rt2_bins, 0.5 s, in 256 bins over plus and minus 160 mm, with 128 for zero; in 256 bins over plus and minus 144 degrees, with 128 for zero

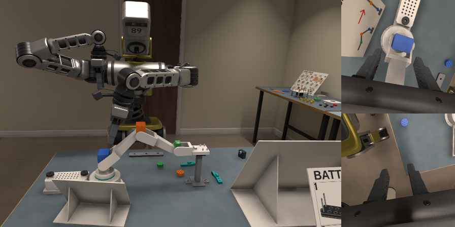R 208 -162 327, 0 0 -100, 100 -6 0, 35. L 516 -87 207, -2 -31 -95, -100 -7 4, 60. Base. Camera 1268 3 513, -95 14 -28, 14 99 4

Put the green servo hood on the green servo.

0 128 128 128 128 128 128 174 136 218 184 126 137 143 116 128 128 128
